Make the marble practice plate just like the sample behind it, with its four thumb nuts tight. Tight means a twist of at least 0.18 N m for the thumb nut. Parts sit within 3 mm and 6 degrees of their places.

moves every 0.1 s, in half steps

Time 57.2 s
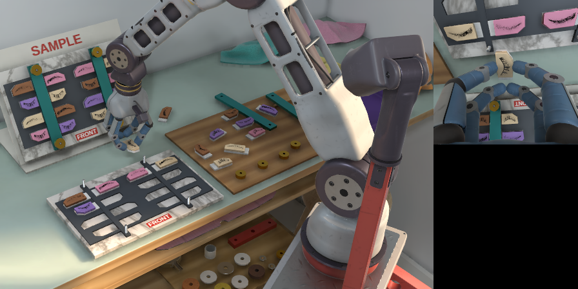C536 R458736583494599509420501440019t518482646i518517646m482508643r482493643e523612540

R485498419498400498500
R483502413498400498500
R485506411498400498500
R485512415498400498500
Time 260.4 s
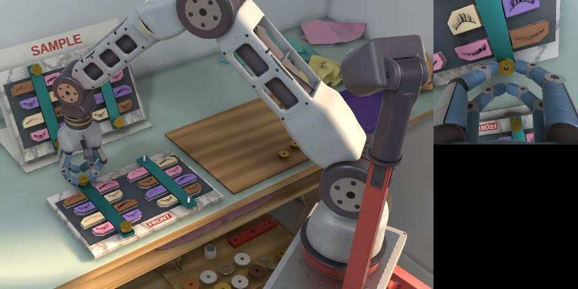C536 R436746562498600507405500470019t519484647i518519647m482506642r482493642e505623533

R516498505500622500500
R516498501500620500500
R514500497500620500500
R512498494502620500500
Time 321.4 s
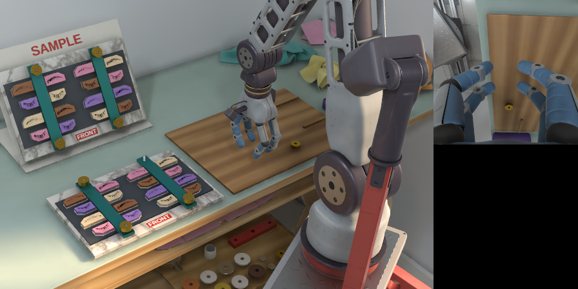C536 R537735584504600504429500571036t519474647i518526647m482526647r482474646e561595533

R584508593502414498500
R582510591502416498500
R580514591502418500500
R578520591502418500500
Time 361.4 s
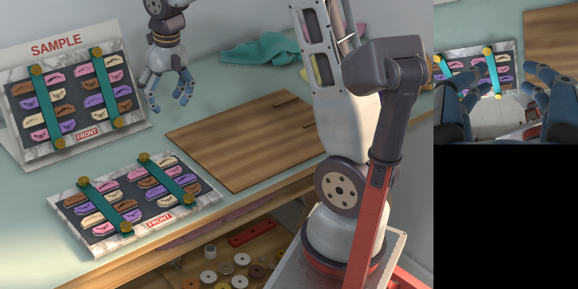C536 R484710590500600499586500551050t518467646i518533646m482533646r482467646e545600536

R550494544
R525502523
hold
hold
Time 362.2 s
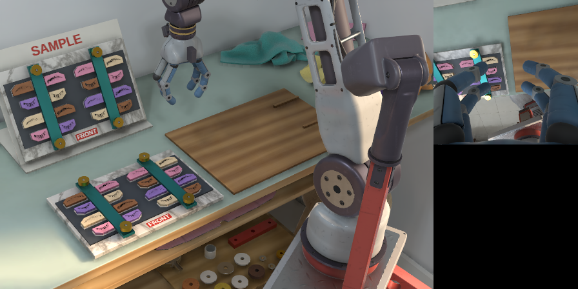C536 R490709596500600499586500551050t518467646i518533646m482533646r482467646e547599538

hold
hold
hold
hold
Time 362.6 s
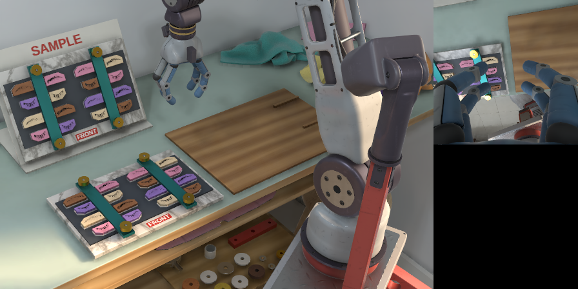C536 R490710596500600499586500551050t518467646i518533646m482533646r482467646e547599538

done
